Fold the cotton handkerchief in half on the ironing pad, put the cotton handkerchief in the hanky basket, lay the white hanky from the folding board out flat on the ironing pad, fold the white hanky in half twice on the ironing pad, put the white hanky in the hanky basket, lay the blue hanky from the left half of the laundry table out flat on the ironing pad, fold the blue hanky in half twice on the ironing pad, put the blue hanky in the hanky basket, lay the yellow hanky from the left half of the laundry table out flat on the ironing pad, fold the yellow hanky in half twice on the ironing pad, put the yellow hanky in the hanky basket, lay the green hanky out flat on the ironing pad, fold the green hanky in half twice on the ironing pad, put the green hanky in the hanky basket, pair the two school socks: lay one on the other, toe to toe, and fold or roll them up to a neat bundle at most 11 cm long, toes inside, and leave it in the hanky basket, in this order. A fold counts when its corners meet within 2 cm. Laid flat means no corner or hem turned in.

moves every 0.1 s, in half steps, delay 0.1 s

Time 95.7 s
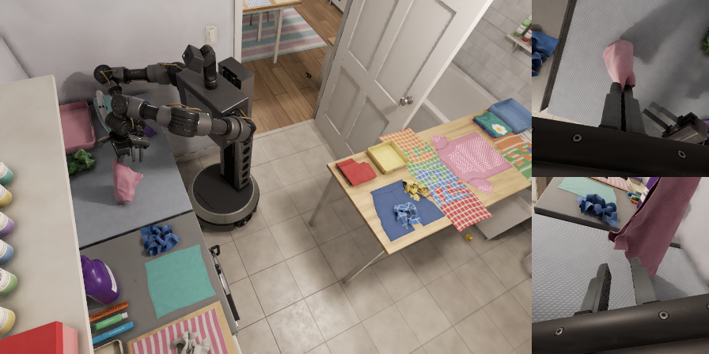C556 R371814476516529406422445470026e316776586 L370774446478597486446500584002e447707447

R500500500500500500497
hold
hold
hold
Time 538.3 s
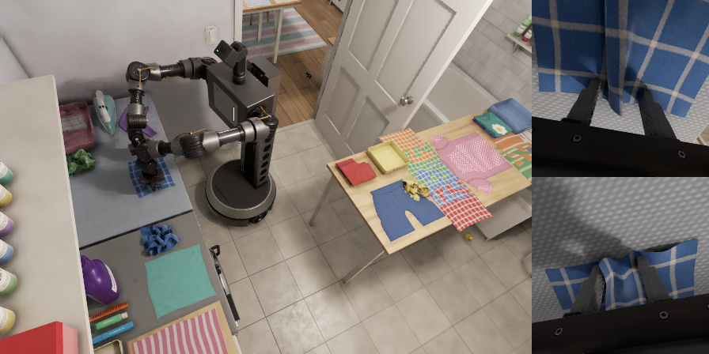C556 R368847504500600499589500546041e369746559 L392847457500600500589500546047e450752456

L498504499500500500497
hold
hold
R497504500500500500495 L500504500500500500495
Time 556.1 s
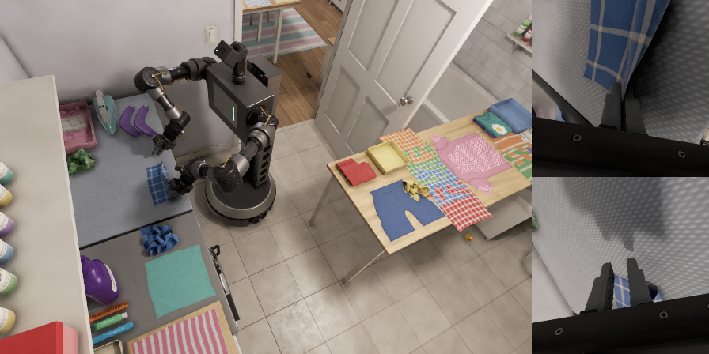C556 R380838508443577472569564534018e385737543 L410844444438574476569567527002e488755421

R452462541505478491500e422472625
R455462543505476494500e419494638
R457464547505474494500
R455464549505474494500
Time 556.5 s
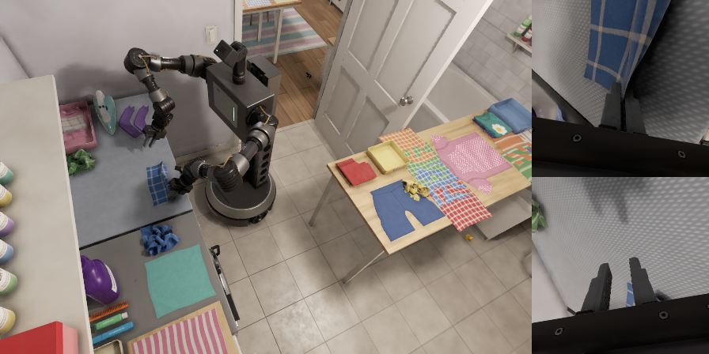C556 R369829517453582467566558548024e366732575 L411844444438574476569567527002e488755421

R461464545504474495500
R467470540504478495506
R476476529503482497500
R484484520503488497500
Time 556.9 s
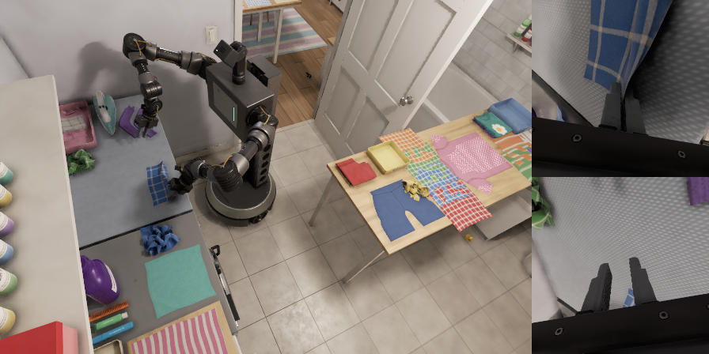C556 R362823525461584462560554559024e361732596 L410844444438574476569567527002e488755421

R491492511
hold
hold
hold
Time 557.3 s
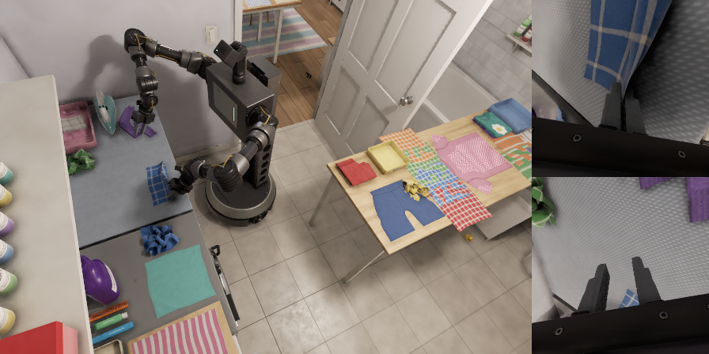C556 R359821528464585461557553563030e360732604 L410844444438575476569567527002e488755421

hold
hold
R507504488504504495500
R516508474507508488497
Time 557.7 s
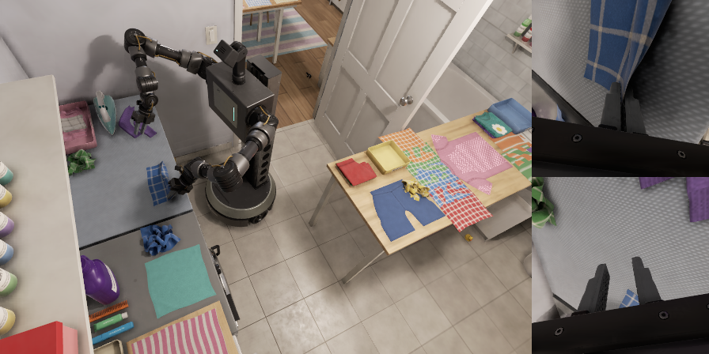C556 R359821528464585461557553563030e360732603 L410844444438575476569567527002e488755421

R524512458511512483507
R529514449514514480500
R531516446515516479500e522492412
R531514446515518479495
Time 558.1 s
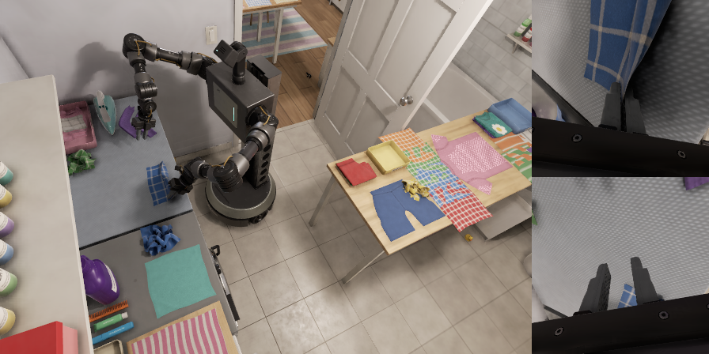C556 R364823519473592471569540561027e362731591 L410844444438575476569567527002e488755421

R531512446515518479500
R534514445516516477500
R534514445516516477500
R533514444515516479496
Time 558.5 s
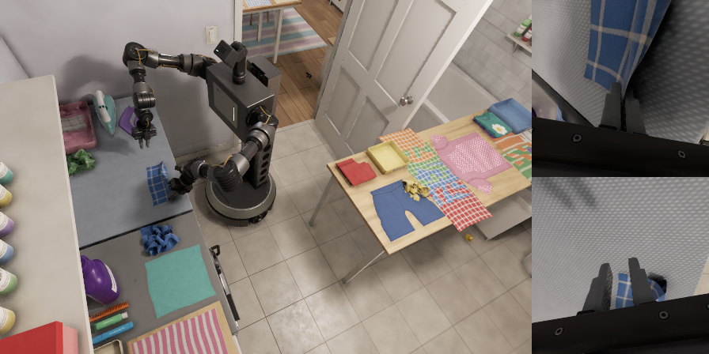C556 R371826508485598485581521555022e366732574 L410844444438574476569567527002e488755421

R533514444515516479500
R534514445515516479500
R534514445515516479500
R533514444515516479496
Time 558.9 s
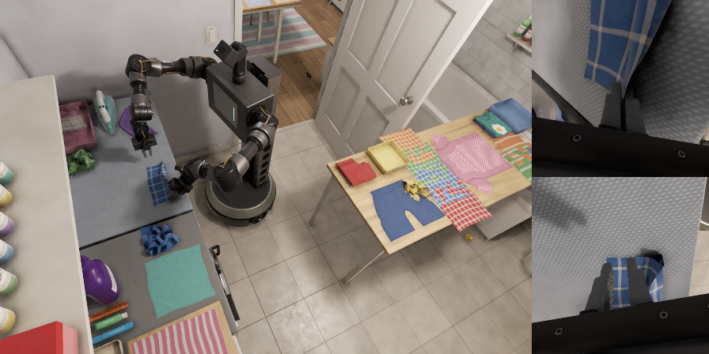C556 R377829497499600496588502547018e372737559 L410844444438575476569567527002e488755421

R531518446514514480500
R532524448511512483500
R528536456506508492500
R525546463503504497500
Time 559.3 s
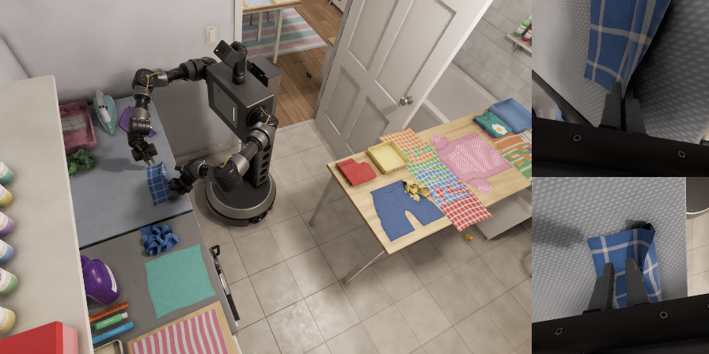C556 R384833485513599505592486537014e382744543 L410844444438575476569567527002e488755421

R517548473e525534469
R514546480e518530478
R509538489e511524486
R504526495
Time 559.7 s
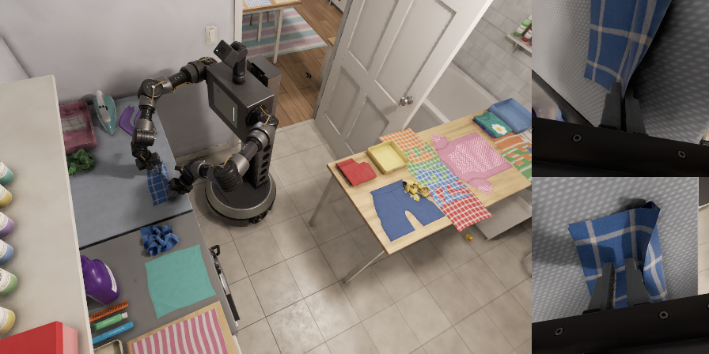C556 R388844480514599505592485536014e388753535 L410844444438575476569567527002e488755421

R500514500
hold
hold
hold
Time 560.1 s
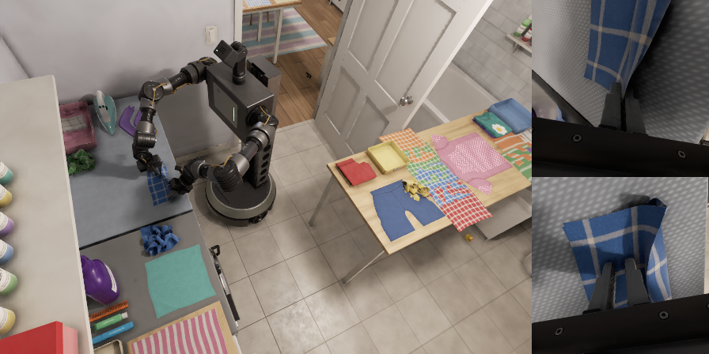C556 R388846480513599505592486536014e388754535 L410844444438574476569567527002e488755421

hold
R500502500500500500506
R503502503499500504500
R506502502498500506512
R506502502498500506500
R506502502498500506508
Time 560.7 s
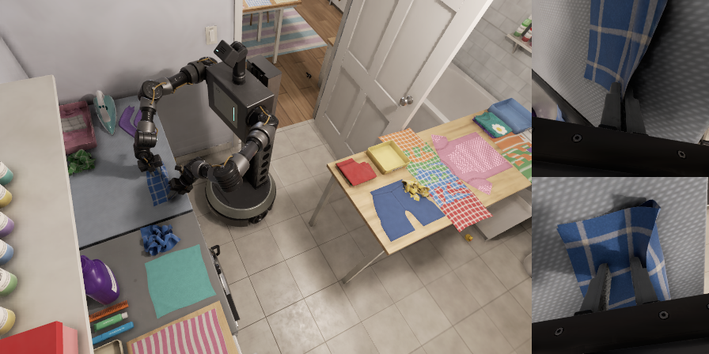C556 R388846480511599504592488536026e388754535 L411844444438574476569567527002e488755421

R509502505
R509502505497500503507 L500500500
R509502505497500503500
R507502503499500502506
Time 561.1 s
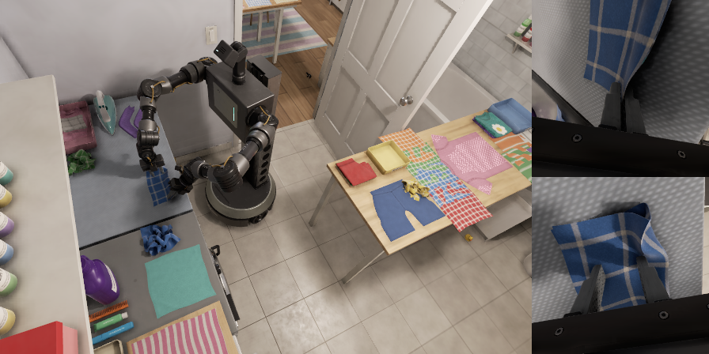C556 R390846481508600503593492537041e386753537 L411844444438574476569567527002e488755421

R507502503500500503500
R507502503500500503508
R510502503
R507502503500500500507
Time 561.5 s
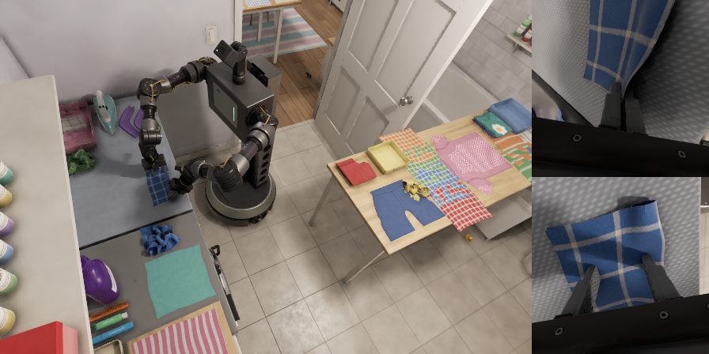C556 R391846481505600502593494537055e386752537 L410844444438574476569567527002e488755421

R509502505500500500500
R507502503
R506502502500500500497
hold
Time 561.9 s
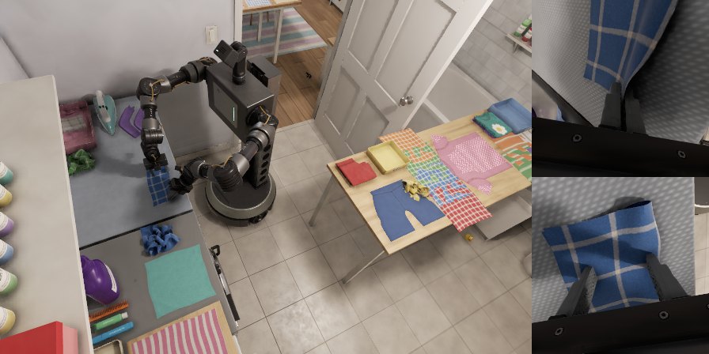C556 R393846482504600502593495537063e386752538 L410844444438574476569567527002e488755421

R502502501500500500496
hold
R500500500501500498503
hold
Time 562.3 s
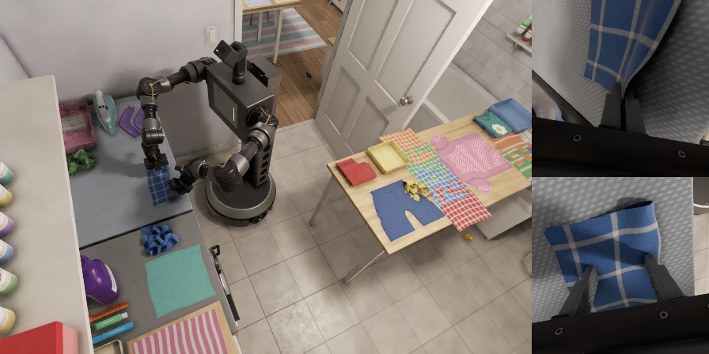C556 R393846482504600502593496537059e385752538 L410844444438574476569567527002e488755421

hold
hold
hold
hold
R502482501
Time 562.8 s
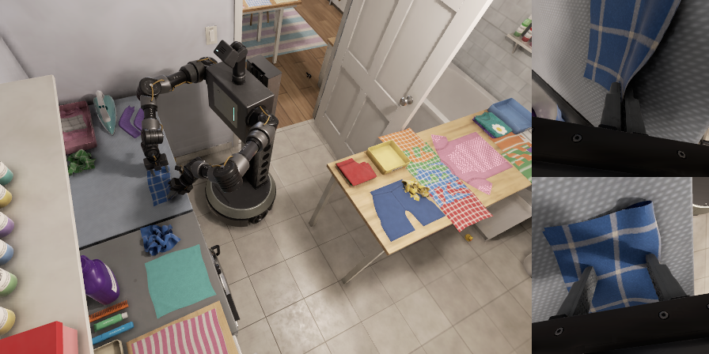C556 R393846482504600502593495537062e386752537 L410844444438574476569567527002e488755421

R499464504499498502495
R482452522492492509500
R466452542489484520500
R457454556487480523494
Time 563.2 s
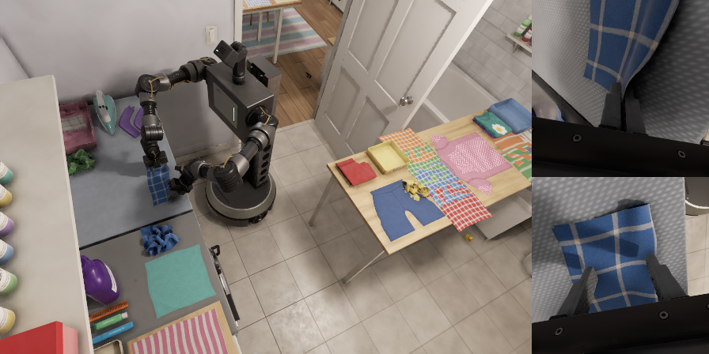C556 R391839485500600499592501540057e381744544 L411845444438574476569567527002e488755421

R458458558487480523500e463444565
R455462559487480526495
R454464560487480526500
R454470563488480521496
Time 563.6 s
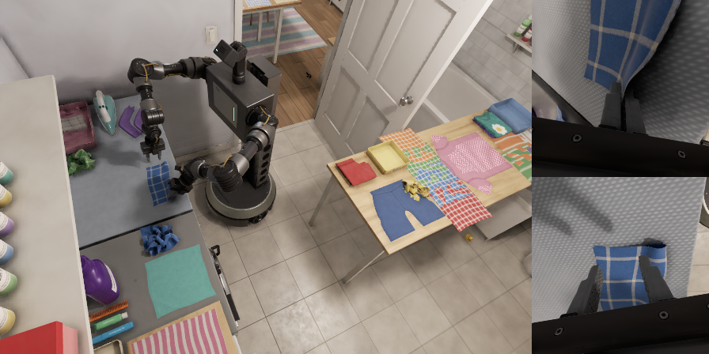C556 R382830497483598488583521552046e374734558 L410844444438575476569567527002e488755421

R451476566486482517500
R451480566487484516496
R451482566487486516500e466486589
R453482565487486516497e470490594
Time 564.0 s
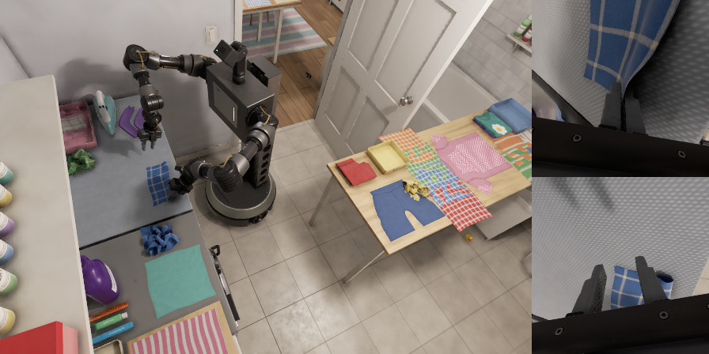C556 R374826509474594478573535559038e368731571 L410845444438575476569567527002e488755421

R453484565487486516500e470498600
R455484562487486513500e474504602
R460486555488488511495e479508596
R470488540492492509500e485514573
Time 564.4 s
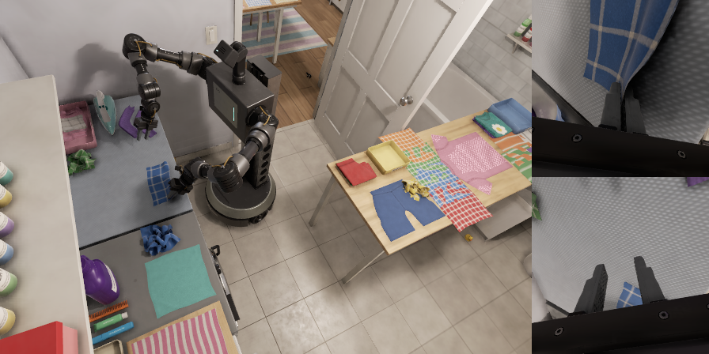C556 R364822522467588466563548562035e362730592 L410844444438574476569567527002e488755421

R480492528497494507500e491508552
R490496512
hold
hold
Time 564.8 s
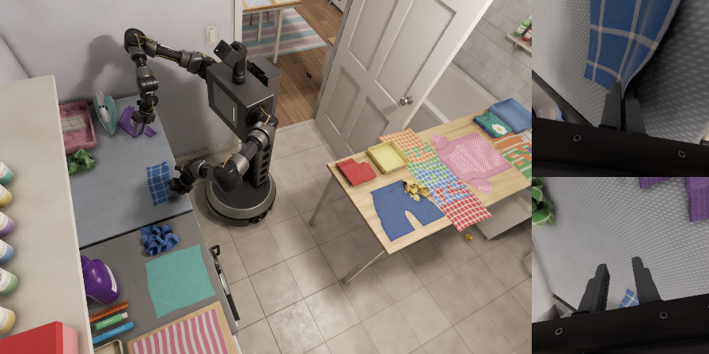C556 R359821528464585461557553563030e360732603 L410844444438575476569567527002e488755421

hold
L499496502493504502500e501506498
L499490504485510503500e507518495
L498484506479516504500
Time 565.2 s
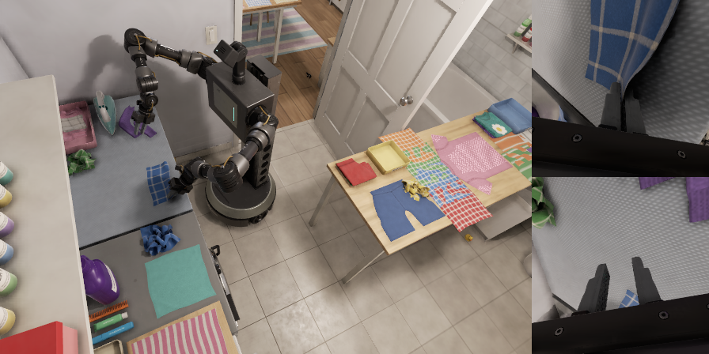C556 R359821528464585461557553563030e360732603 L410844444436573474569569522002e489757420

L498480506473522504500
L497478507469524506500
L498478509469524506500
L497478510469522503500
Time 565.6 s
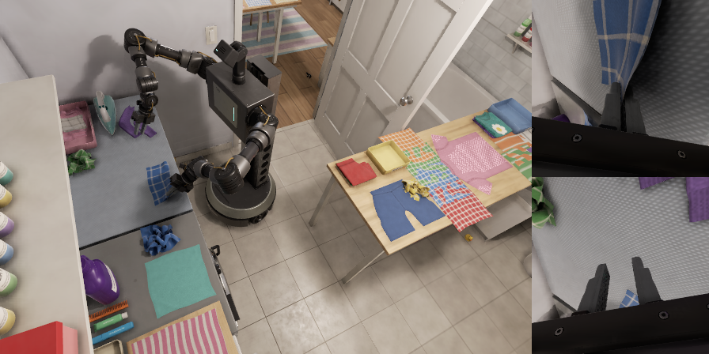C556 R359821528464585461557553563030e360732603 L410840446430566471569573500002e490757420

L494478513470522502500
L492478519469522500500
L492480519467522499500
L491478521467520499500e488510506
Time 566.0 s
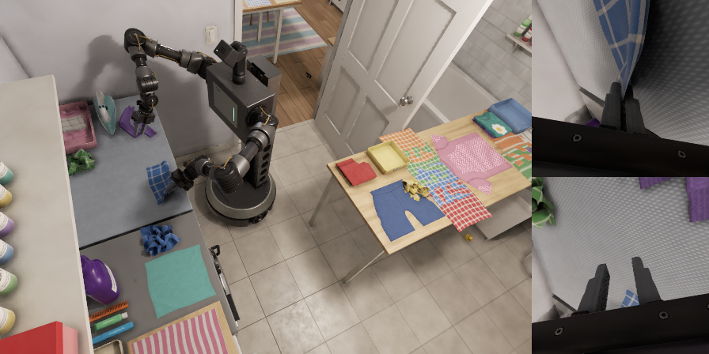C556 R359821528464585461557553563030e360732603 L409835449425558469566570473002e489757420

L492478522469520500500e490510502
L492480522468520498500e483498512
L491480521468520498500e477488512
L488480524467520496500
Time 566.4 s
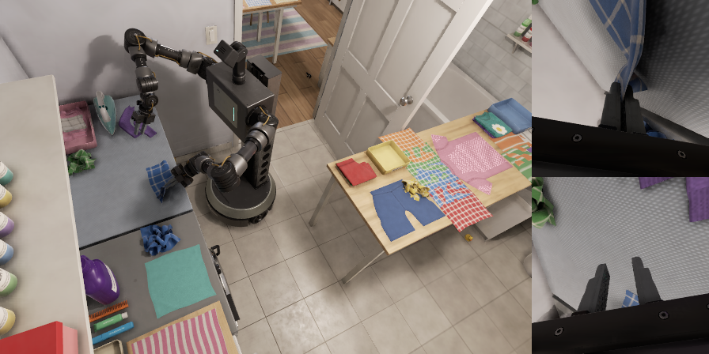C556 R359821528464585461557553563030e360732603 L407831453420551468560559446002e485756422

L490484525465520495500
L491488526468518492500
L491492526469518490500
L489492527469518490500
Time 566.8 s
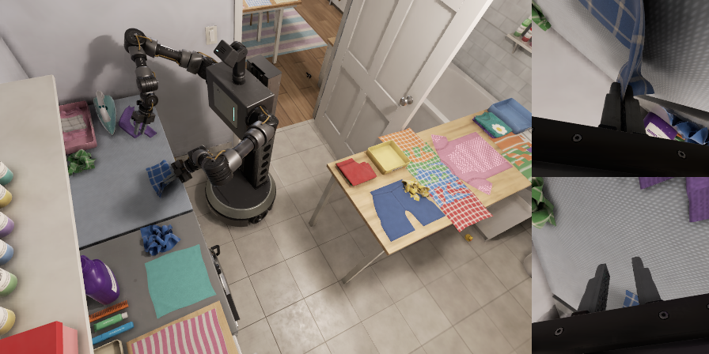C556 R359821528464585461557553563030e360732603 L405828458418548467554544428002e478754427

L489492527466518491500
L489492527466516491500e425480570
L487492526468516489500e427476574
L487492526468516489500e433470579
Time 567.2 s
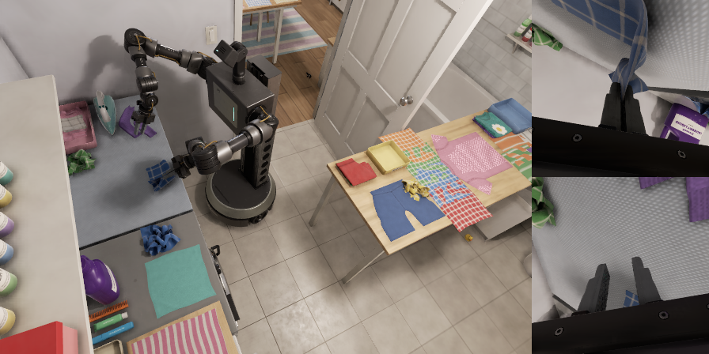C556 R359821528464585461557553563030e360732603 L402826465417545467545519413002e462749441

L487494526468516489500
L488496524468516489500
L488500524467518486500e463480558
L488504524470518483500e476478545
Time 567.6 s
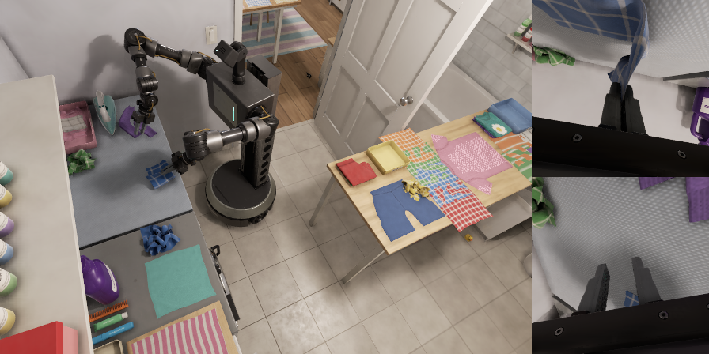C556 R359821528464585461557553563030e360732603 L401826470417544467535498406002e454746452

L490506522470516483500e481484536
L491508524471518484500e486494527
L490506525473518483500
L490508525471518482500
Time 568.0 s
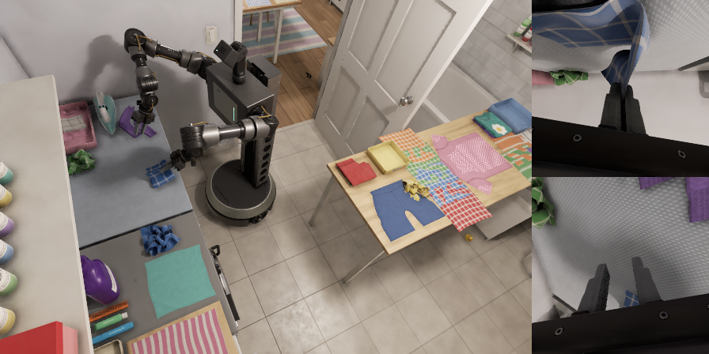C556 R359821528464585461557553563030e360732603 L398827474418547468521474406002e450743460

L493508525471518482500
L492506522474516484500
L492506522477514487500
L495506516482512490500
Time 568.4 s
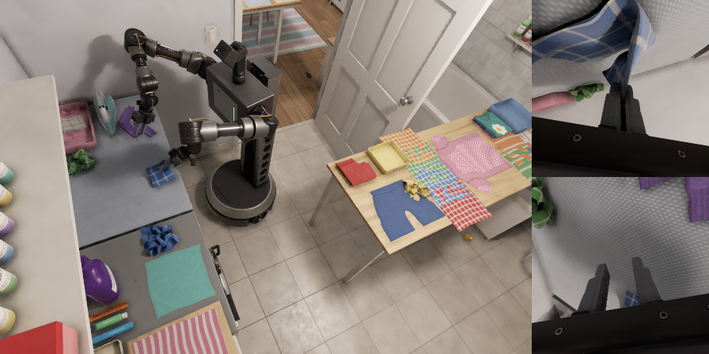C556 R359821528464585461557553563030e360732603 L396828480420551468505452412002e446741467

L497504510488508493500
L499500504494504495500
hold
hold
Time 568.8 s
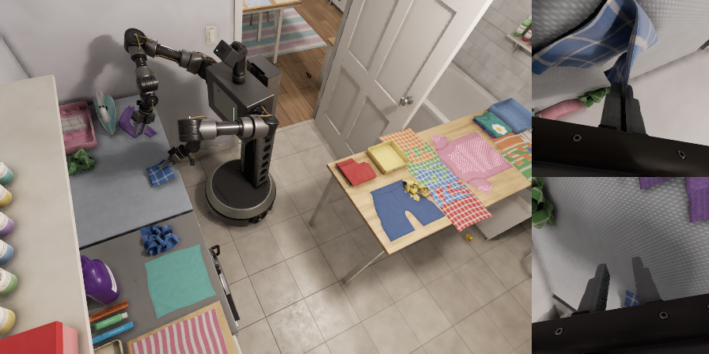C556 R359821528464585461557553563030e360732603 L396829481420552468499447415002e446741468

L500500500
hold
L499500502497502500500
L495502506491504498500
L490504512484506495500
L486504517476508491500
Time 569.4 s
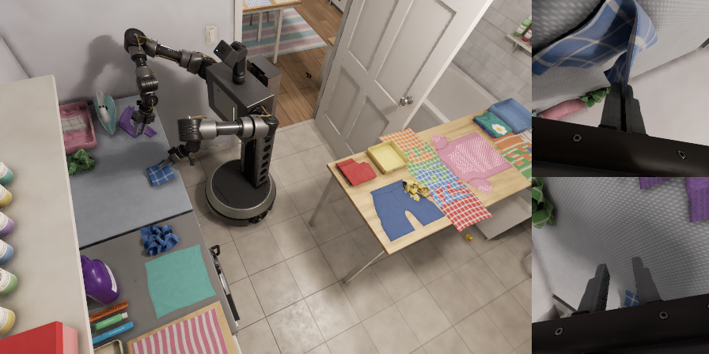C556 R359821528464585461557553563030e360732603 L395829482420551468498445416002e445741469

L484504520473510489500
L484506520472510490500
L483506517472510490500
L485506519472510490500e484504551
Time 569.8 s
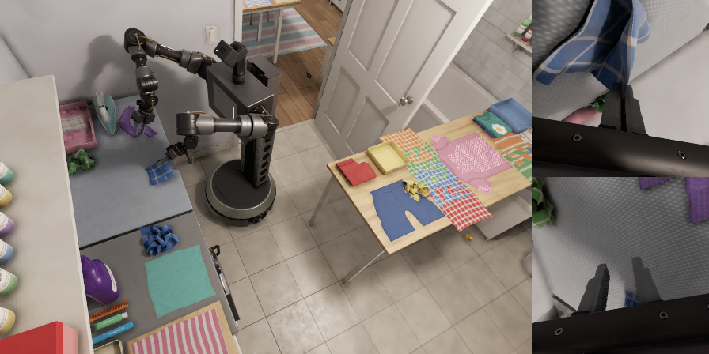C556 R359821528464585461557553563030e360732603 L392830486421550464489431428002e442742479

L485506519472510487500
L486506520472510487500e489510532
L489508517474512487500e493520512
L494512513476512485500e494522501
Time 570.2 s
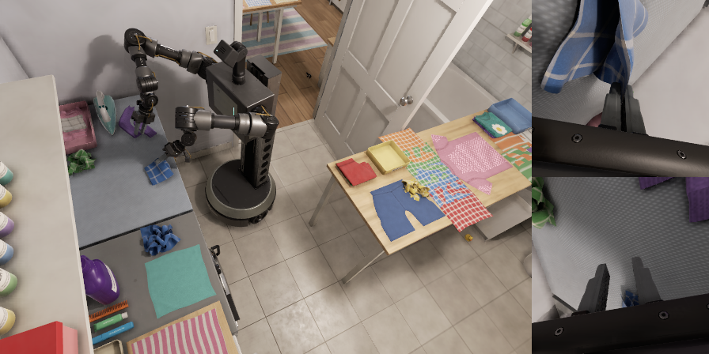C556 R359821528464585461557553563030e360732603 L389831489423549460478420445002e439744488

L497514510477512484500e496522499
L498516512478512482500e496522499
L500520513481514482500e497520497
L504526514486514479500
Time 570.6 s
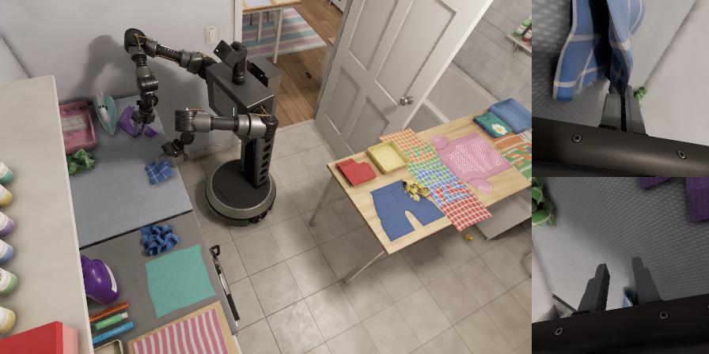C556 R359821528464585461557553563030e360732603 L388835492425551458463415463002e438749488

L508532512493510477500
L511530509500508477500
L511526506505504481500
L509520505506502487500
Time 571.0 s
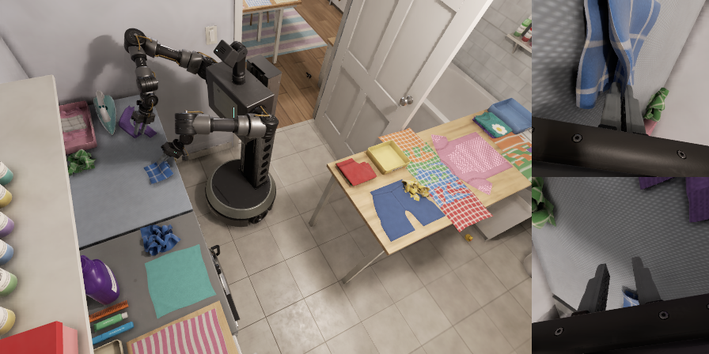C556 R359821528464585461557553563030e360732603 L389841495431561461447421470002e438750484

L505512504505500491500
hold
hold
hold
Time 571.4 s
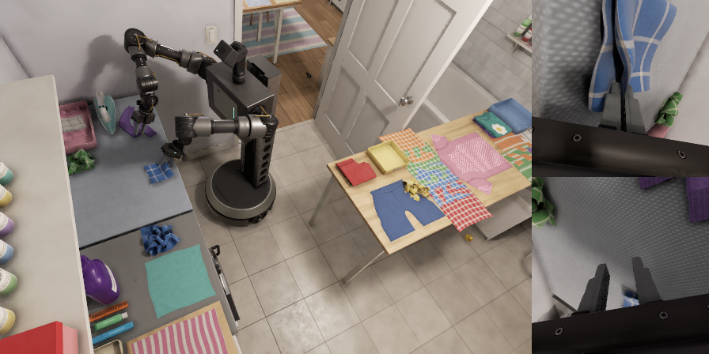C556 R359821528464585461557553563030e360732603 L390843495434566462443424468002e439751482

hold
L501494498498502506500
L501484498494504511500
L501474498490504515500
L497466495488504521500
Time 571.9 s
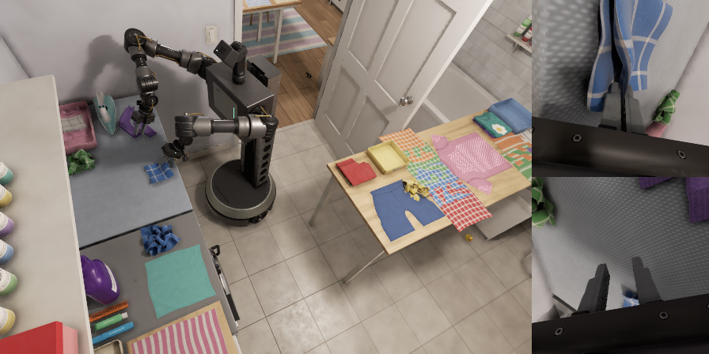C556 R359821528464585461557553563030e360732603 L390841495431561462446421470002e438750484

L489462491490504522500e494506523
L479464485492502519500e498502509
L475474483497498516500e499504504
L475486483501494514500e500506497
